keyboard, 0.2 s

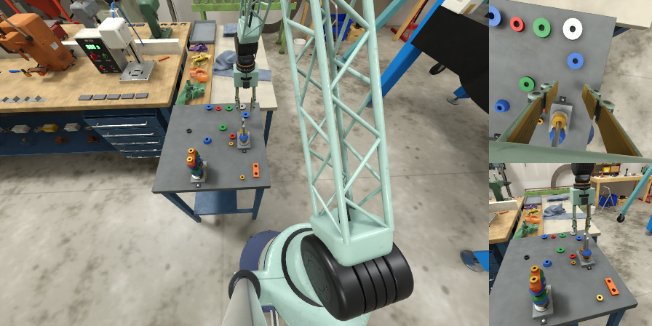R 6 670 780, 0 100 -3, 100 0 5, 61. Camera 793, 0 86 51, 100 0 0

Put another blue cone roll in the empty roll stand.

> d1 f20 w35
